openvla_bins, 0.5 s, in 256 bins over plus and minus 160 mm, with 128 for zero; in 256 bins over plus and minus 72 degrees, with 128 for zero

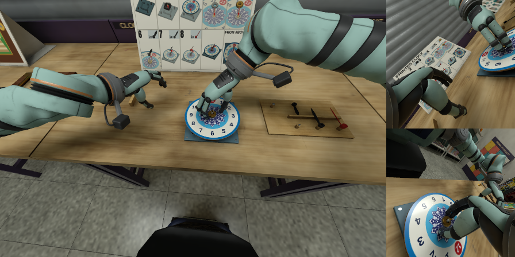R 58 -46 361, 4 54 84, -95 28 -13, 31, tips 13 18 105, 20 61 105, 6 61 105. L -107 -99 379, 26 20 95, -47 88 -6, 60, tips 13 -3 104, 18 -75 105, 4 -75 105. Base. Camera 324, -4 -54 -84

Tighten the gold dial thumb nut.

126 128 128 127 107 96 99 128 128 128 128 128 128 128 128 128 128 128 128 128 128 128 189 128 128 128 128 128 128 128 128 128 128 128 128
